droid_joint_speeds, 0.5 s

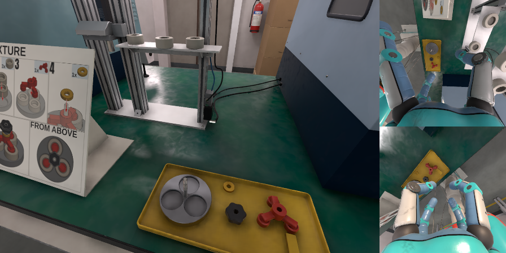R joints 73 54 -51 133 98 -102 -84, 312 -177 297, -1 1 -100, -100 4 1, 38, tips 0 -26 123, 26 0 123, 0 26 123, -26 0 123. L joints 102 55 -68 95 -68 102 109, 441 177 431, -1 0 -100, 72 69 -1, 59, tips 0 39 123, 96 0 108, 0 -33 123, -96 0 108. Torso joints 472. Base. Head 12 36. Camera 162 17 331, 79 16 -59, 20 -98 0

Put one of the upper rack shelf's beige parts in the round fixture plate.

[0.00, 0.00, 0.00, 0.00, 0.00, 0.00, 0.00, 0.70, 0.000, 0.000, 0.000, 0.000, 0.000, 0.000, 0.000, 0.000, 0.000, 0.000, 0.000, 0.000, 0.21, -0.22, -0.27, -0.72, 0.01, 0.03, 0.19, 0.58, 0.000, -0.005, 0.003, 0.003, 0.000, 0.000, 0.000, -0.016, 0.006, -0.003, 0.000, 0.000, -0.001, 0.000, 0.000, 0.000, 0.00, 0.00]
